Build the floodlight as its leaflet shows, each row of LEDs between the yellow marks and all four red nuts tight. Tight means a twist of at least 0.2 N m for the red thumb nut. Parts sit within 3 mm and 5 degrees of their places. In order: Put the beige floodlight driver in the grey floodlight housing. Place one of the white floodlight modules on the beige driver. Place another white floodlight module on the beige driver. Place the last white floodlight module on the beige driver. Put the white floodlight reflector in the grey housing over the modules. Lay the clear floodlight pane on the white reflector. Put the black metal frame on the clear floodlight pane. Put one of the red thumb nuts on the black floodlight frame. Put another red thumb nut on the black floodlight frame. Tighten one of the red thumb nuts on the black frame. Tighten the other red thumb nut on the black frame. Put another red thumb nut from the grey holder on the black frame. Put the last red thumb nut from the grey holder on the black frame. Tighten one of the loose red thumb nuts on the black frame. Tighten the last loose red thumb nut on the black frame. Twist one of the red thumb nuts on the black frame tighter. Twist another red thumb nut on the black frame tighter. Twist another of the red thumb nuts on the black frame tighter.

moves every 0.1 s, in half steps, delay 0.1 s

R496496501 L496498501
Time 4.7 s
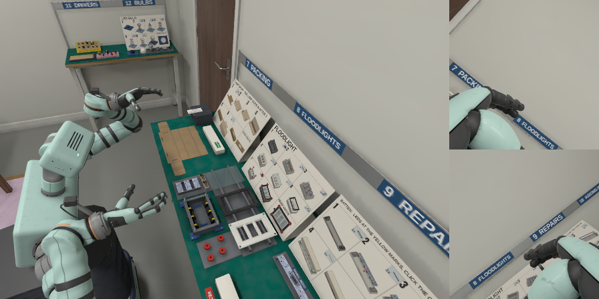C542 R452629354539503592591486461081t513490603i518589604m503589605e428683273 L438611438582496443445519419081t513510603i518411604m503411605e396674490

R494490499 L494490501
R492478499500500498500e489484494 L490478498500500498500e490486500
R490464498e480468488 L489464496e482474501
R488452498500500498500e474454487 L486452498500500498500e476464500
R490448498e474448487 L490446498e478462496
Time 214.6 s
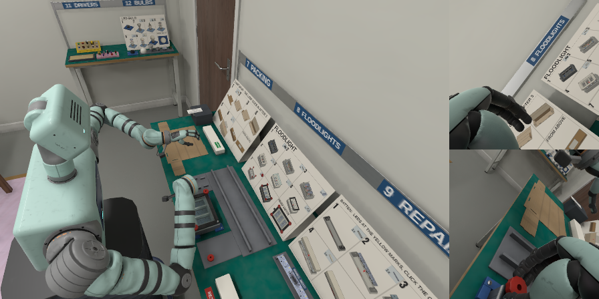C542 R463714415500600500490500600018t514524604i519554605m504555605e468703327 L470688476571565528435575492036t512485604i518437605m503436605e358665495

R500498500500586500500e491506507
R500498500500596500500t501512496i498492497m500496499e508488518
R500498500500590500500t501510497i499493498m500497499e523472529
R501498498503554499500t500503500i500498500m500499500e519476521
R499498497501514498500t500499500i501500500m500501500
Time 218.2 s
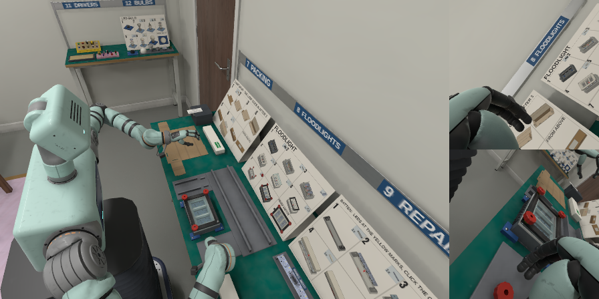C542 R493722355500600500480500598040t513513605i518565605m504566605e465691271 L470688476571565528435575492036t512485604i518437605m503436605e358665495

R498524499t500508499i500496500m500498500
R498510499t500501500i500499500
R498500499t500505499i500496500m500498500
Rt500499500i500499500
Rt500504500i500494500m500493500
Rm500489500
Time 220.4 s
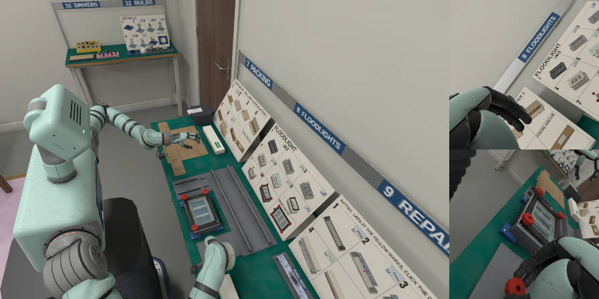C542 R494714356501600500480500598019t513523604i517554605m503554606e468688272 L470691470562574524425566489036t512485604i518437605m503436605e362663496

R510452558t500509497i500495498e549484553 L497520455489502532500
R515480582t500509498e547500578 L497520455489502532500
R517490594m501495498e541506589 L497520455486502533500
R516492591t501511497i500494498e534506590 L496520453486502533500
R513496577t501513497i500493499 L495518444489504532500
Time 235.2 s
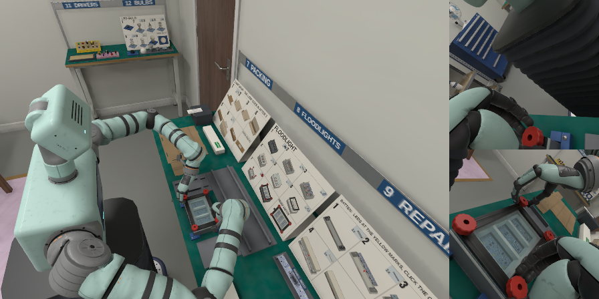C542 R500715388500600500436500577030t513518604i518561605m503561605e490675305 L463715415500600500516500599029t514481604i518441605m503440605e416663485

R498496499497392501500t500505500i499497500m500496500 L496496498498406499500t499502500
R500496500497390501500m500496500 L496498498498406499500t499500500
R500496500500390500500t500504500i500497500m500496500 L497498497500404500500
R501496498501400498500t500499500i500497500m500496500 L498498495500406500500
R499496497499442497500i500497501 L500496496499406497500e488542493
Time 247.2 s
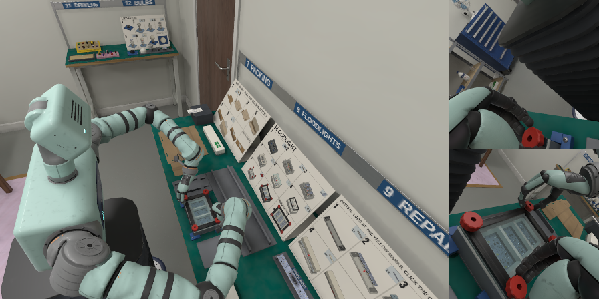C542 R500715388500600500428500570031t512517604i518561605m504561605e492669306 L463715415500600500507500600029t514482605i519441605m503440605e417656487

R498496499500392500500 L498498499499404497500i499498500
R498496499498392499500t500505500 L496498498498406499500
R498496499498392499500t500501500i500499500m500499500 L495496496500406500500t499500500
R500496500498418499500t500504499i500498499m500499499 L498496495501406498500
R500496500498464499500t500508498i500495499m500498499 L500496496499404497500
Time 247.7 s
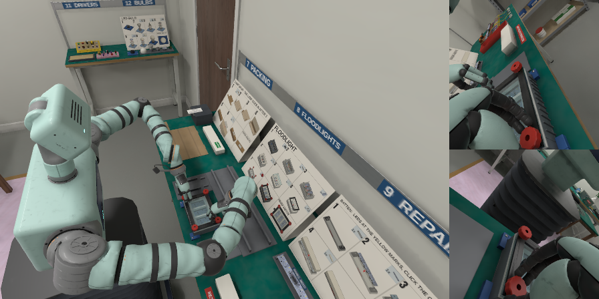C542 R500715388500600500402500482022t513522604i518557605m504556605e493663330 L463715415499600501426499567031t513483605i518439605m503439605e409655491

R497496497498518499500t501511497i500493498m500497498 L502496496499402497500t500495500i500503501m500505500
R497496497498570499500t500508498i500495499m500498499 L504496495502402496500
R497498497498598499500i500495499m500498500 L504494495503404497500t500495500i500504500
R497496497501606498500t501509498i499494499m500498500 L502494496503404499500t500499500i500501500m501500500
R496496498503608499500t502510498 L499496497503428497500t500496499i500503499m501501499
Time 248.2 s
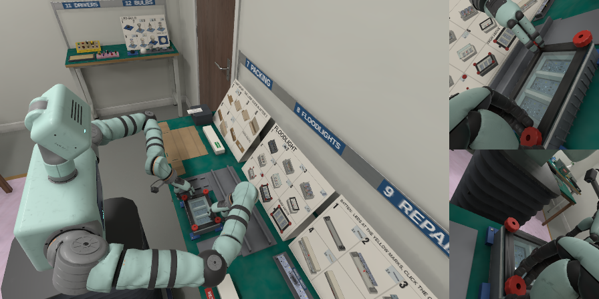C542 R500715388501600499410501543019t512523604i518555605m504555605e493667315 L464715414499600499402498481023t513478605i518443605m503443605e418669482

R496498498502608501500m500497499 Lt500492498i500505499m500503499
R496498500502608501500 L498496499501516498500t501490497i500507498m500504499
R496498500502608501500 L497496501500560500500t500493498i500505499
R496498500502608501500 L497496503501586498500t500493498m500504499
R495498502500608500500 L497496501501596498500t499492498i500505499m500505499
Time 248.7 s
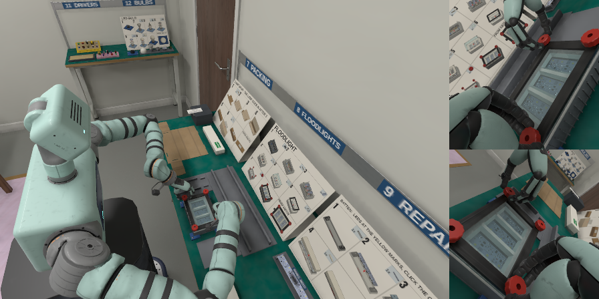C542 R500715388500600499491501600019t512523604i518555605m503554605e491667294 L463715414499600500400499507019t514475604i518445605m503443605e413667486

R495498502500608500500 L497496501500598500500
R497498501503608499500e494532515 L497498501498596499500
R499498502503608499500 L497498503498596499500
R499498502501608498500t504510497i500493498 L498496504498594499500
R499498502499610497500 L501496503497594501500
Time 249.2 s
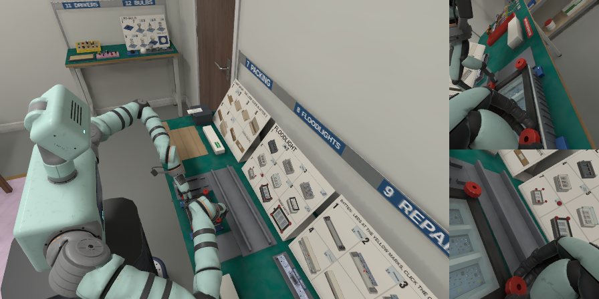C542 R500715389499600500581501558019t512523604i518555605m503555605e490674300 L463715415500600501446499584018t513476604i518447605m503444605e409652491

R499498502499610497500 L502496501497594501500
R499496502499582497500t501505499i500497499m500498500 L502496501498596499500
R499496502t499500500i499500500m500500501 L502496501500596500500
R499498502499480497500t500499500i500501500m500501500 L501496498499596502500
R498498499498430499500t501498500i500502500m500502499 L502496496499596502500
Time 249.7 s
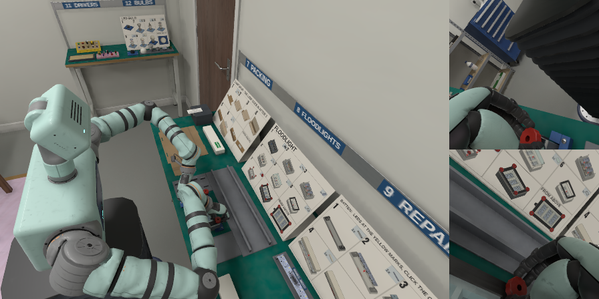C542 R500715389500600500599500513021t511522604i518555605m503556605e489677312 L463715415500600499534501594018t515476604i518446605m503445605e421655484

R497498497500402500500t501498500i500503500m500502499 L502496496502596501500
R497496497502392501500t500497500i500504500m500503500 L502496496503596499500t496491498m501504498
R498496495502390501500t499496500i500504500m500503500 L502496496502574501500t498496499i500502499m501502499
R498496495502392501500t500497500i500503500m500503500 Lt500499500i499500500m499500500
R498496495502394501500m500502500 L498496495500482500500t500501500i500499500m499499500
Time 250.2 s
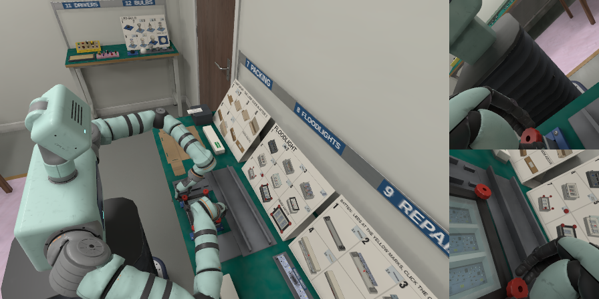C542 R499715389500600499542501591029t512518604i518560605m503559605e490670294 L463715416499600499586501552019t516476604i518446605m503444605e434655473

R499496497502392501500 L497496497501438498500t499502500i500498500m499498500
R500494500504418502500 L496498498500436500500t499502500i500498500m500497500
R499494502504462502500 L497498501500468500500t499502499i500497500m500496500
L498498499500492500500t500503499i500497500m500496500
Rm500501500 Lt499502500i500497500
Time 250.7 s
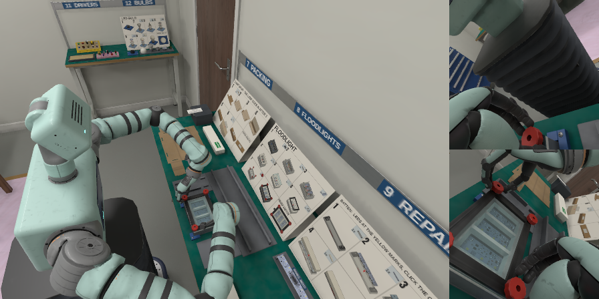C542 R499715389500600500485500599031t512517604i518561605m503560605e491667294 L463715415500600500561500579026t515480604i518442605m502440605e427656479

Lt499502500i500497500m501498500
hold
Lt499501500
L497498501
hold
hold
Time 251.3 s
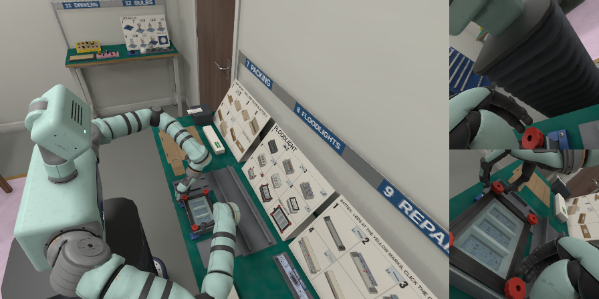C542 R500715389500600500486500599031t512517604i518561605m503561605e491667294 L463715415500600499561501579031t514482604i518439605m503439605e427656479

R499498497498454499500 L496498498500458500500t499500500e476494520
R499498497498408499500 L496498498500418500500
R497496501499394502500 L497498501501406498500
R497496501499390502500t500503500i500498500m500498500 L497496501501404498500
R498496499500390500500t500505500i500495500m500496500 L496496500498404499500
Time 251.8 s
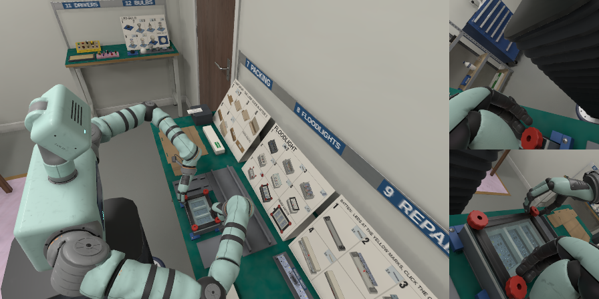C542 R500715388500600500421500562031t512518604i518561605m503561605e493667309 L463715415500600501498499600031t513482604i518439605m503439605e416653488

R498496499500392500500 L496498498498404499500
R499496497498392499500t500504500i500495500m500496500 L497496497499406497500
R501496498498400499500t500499500m500496500 L496496494499406497500
R500496500498440499500t500503499m500501500 L498496495498404499500
R498496499499490497500t501507499i500496499m501500500 L502494496499402497500t500498500i500502500m500503500
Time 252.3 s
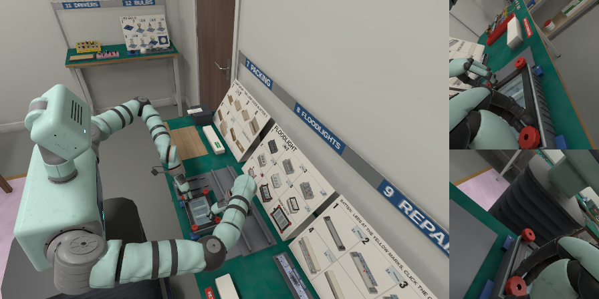C542 R500715388499600500402499481022t512521604i518556606m503556605e493663329 L463716415499600501426499567031t513482604i518439605m503439605e409652491

R497498497499546497500t501508498i500495498 L504496495502402496500t500496500i500504500m500505500
R497498497500588500500t500504499i500497499 L504496495501404498500
R497496497502604501500t501506499i499496499m500498500 L502494496501404498500t500497500i499504500m500505500
R497496497502608501500t501507499i499495499 L499496497503410497500t500497500i499504500
R496496498500608500500t502508499 L499496497503448497500i500501500m500501500
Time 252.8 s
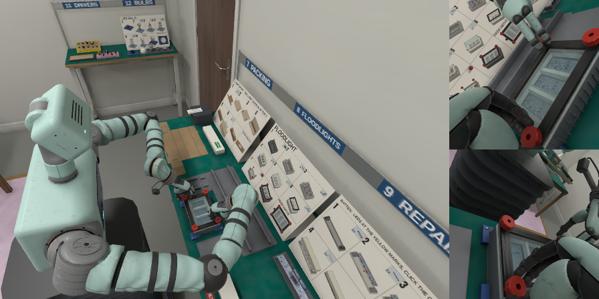C542 R500715388500600499415501552020t511523604i518555605m504556605e494667312 L464715415499600500403499474022t513478604i518443605m503444606e420668481

R496496500500610500500t503509498i500493498m500498499 L499496497503494499500t500501500
R495498502503610499500t503509498 L496498500502540501500t500498500i500502500m500503499
R497498501503608499500 L496498500500576500500t501493499i500505499m500504499e448468547
R497496501502606501500t502511497i499492498m500497499 L496498500498594499500t501491498i499506498m500505498
R495498502502606501500 L496496500498598499500
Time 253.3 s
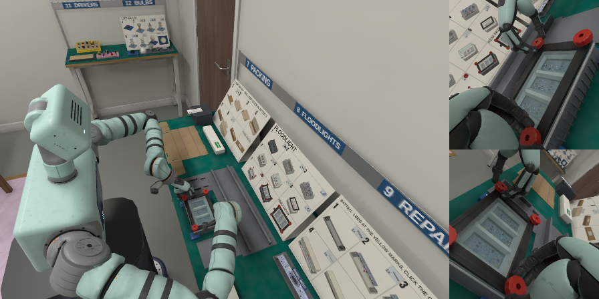C542 R500715388500600498502502600019t512523604i518555605m504555604e491665294 L463716414499600501401499517019t513476604i518445605m503444605e413663487

R495498502502608501500 L496496500498596499500t500491497i500507498m501506498
R497496501503608499500 L496498500498596499500t500492498
R499496502501608498500 L497496503498596499500i500506499
R499496502499610497500 L498496504498594499500
R499496502499610497500 L499496502498594499500
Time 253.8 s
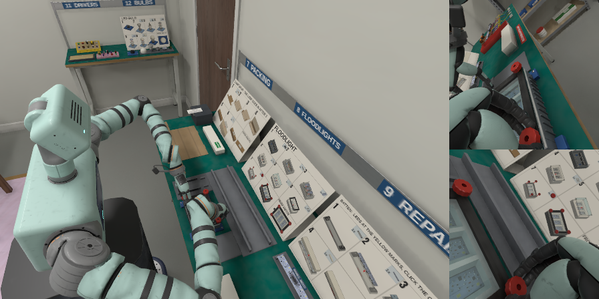C542 R500715389498600500587502549019t511524604i518555605m504555604e491671303 L463716415500600501454499589018t514476604i518446605m504444605e411648491

R499496502499600497500t503508498i500494499m500498500 L499496502499594502500
R499496502500558496500t501503500i500498500m500499500 L500496500499596502500
R499496502499508497500t500499500i500501500m500501500 L500496500497596501500
R498498499498454499500t500499500i500502500 L501496498499596502500t498491498
R496498498498412499500t501499500i500503500m500502500 L501496498502596501500
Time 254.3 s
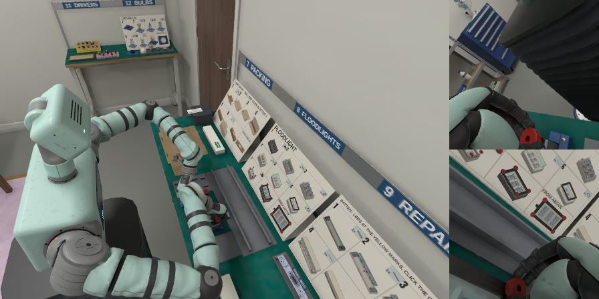C542 R500715389499600501598501520022t511522604i518556605m504556605e491674310 L463715415500600499542501591018t515476604i518447605m504445605e424653482

R497498497500394500500t500498500i500503500m500503500 L501496498502596501500
R497498497500390500500t500496500i500504500m500504500 L501496498500588500500t498493498i500503499m500504499
R498496495502390501500m500503500 L499496497500552500500t499498500i500501500m500501500
R498496495502392501500 L499496497502508501500t500501500i500499500m500499500
R499496497502392501500t501499500i500502500m500501500 L497498497503460499500i500499500m500498500
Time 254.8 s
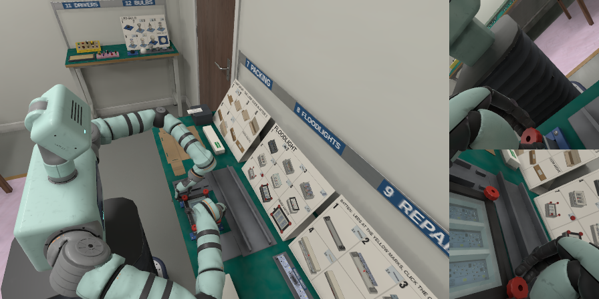C542 R499716389500600498533502594030t511518604i518560605m504560605e491666293 L463715415500600499585501553020t515478605i518446605m504445606e434653473

R500496500502392501500 L497498497503422499500t499502500i500498500m500498500
R500494500502392501500 L496496498500408500500t499502500i500497500m500497500e444498550
R500494500501392503500 L496498500498406499500t500503500i500496500m500496500
R498496499501392503500 L496498500498404499500t501503499
R498496499501392503500t500503500i500497500m500498500 L496498498498404499500m500497500
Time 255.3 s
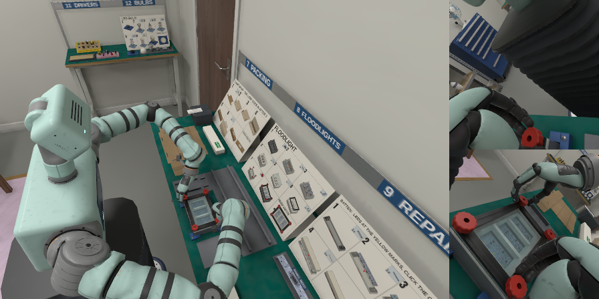C542 R500716388500600499436501577031t512518604i518561605m504561605e493665304 L463715415500600500516500599028t514481605i518442605m504440605e419652486

R498496499499390502500t500505500i500494500m500496500 L496498498500404500500t499501500i500498500
R498496499500390500500 L498498499500406500500
R498496499500394500500t500505500i500495500m500496500 L496496498498408499500
R500496500498400499500t500501499i500498499m500500501 L495496496498410499500t499500500i500499500
R500494500498438499500t501505499i499496499m500499500 L498496495501408498500
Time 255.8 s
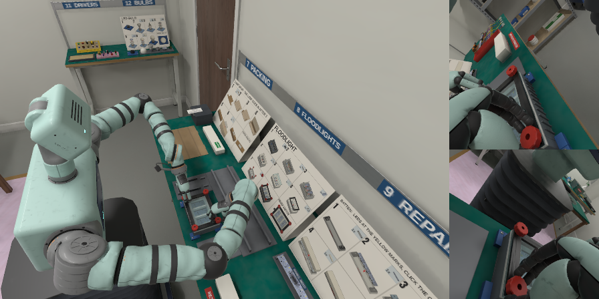C542 R500715388500600500401500487021t513522605i518556606m504557605e493662329 L463716415499600500433499575031t513483604i518440605m504439606e410649491

R498494499498486499500t501509498i499493498m500498499 L502496496501404498500t499497500i499502500m500503500
R496496498499540497500t501508498i499494498m500498499 L502496494501402498500t499495500i499504500m500506500
R497498497501586498500t500505499i500495499 L502496494502404496500
R497496497500604500500t499504499i500496499 L503496497502404496500t500495500i500504500m500505500
R496496498500606500500t500504499 L501496498503408499500t500499500i500501500m500501499e566534445
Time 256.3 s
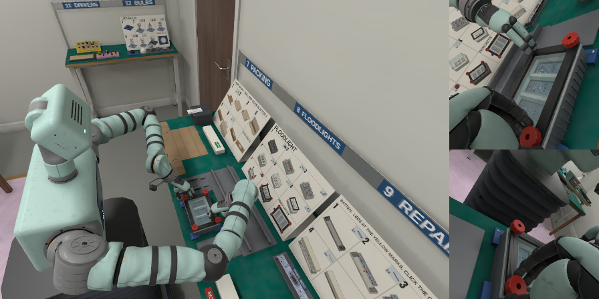C542 R500715388501600499405501532020t512523604i518555605m503556605e494664318 L464716414499600499400499492023t512478604i517443605m504443606e417664484

R496496500502606501500t501506499 L498496499503444497500t501496499i500502500m500502499
R496496500502608501500t502507499i499495499 L498496499503488497500t501492497i500505498m500503498
R496498500502608501500t502508499i499494499 L497496501503536499500t501491497
R497498501503608499500t502509498m500498500 L497496501502574501500t501491498i500507498m500506498
R497498503501606498500t502510497i500493498m500498499 L496496500500592500500i500506499
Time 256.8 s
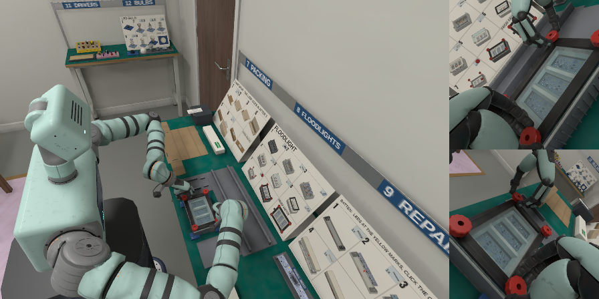C542 R500715388500600498470501595020t512524604i518555605m503556605e493665299 L463716414500600500401500488019t514475603i518444604m503443605e420665482

R495498502500606500500 L496496500498596499500t499492498
R497498501502606501500t502512497i500492498m500497499 L497498503498598499500
R499498502503606499500 L497498503500596500500e489432517
R499496502501606498500 L497496501498594499500
R499496502501602498500 L499496502497588501500
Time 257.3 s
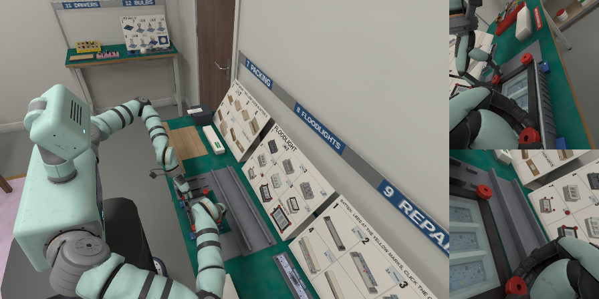C542 R500715389498600500573501568019t511524604i519554605m503555605e492667298 L463716414500600501437499578018t513475604i518446605m503444605e411648491

R499496502499568497500 L502496501498558499500
R499496502497526497500 L503494499498522499500
hold
Rt504511497i499494498
R500496500498502499500t505510498i499495499 L498496499500504500500
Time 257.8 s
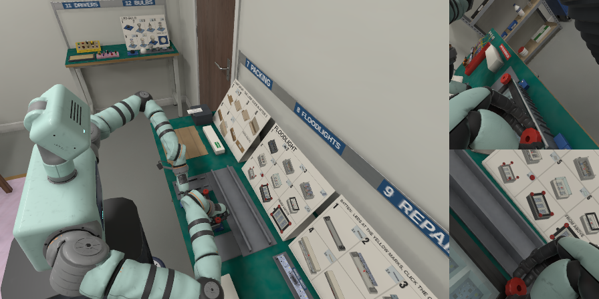C542 R500715389500600501590500543019t511523604i518554605m503555605e492669305 L463715415500600500459500591018t515476604i518447605m503445605e413644490

R500498500498538499500 L500498500500534500500t497491498i499503499
R500498500499578502500t504508498i499496499m500498500e502506568 L500498500500570500500t497493498i499502499m501503499
R499498502498562499500t500503499i500498499m500499500 L499496502500590500500t497492498
R499498502496518498500t499499500i500499500m500501500 L500496500500596500500t497491498i500503499
R498498499498464499500t500499500i500501500 L501496498500596500500m500505499
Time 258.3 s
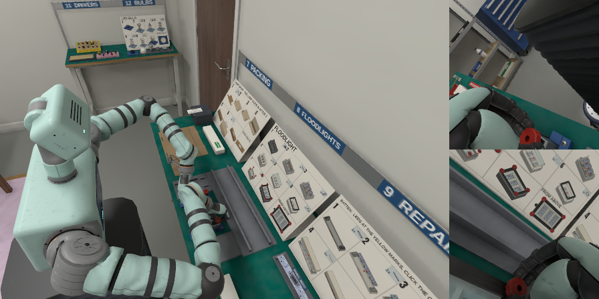C542 R500715389500600501600500505020t510522604i518554605m503555605e492670314 L463715415500600500521500598018t514475604i518446605m504444605e421649485

R497498497498418499500t501498500i500502500m500502500 L502496496500596500500
R498498495498398499500t501498500i500503500m500502500 L502496496500596500500
R498496495500392500500t502502500i500499500m500499500 L500496496502594501500t498493498m500504499
R498498495499390502500t502505499i500497499m500499500 L500498496502562501500t499497499i500501500m500501499
R498498495499392502500t502509498i500494498m500497499 L500498496502518501500t500499500i500499500m500499500
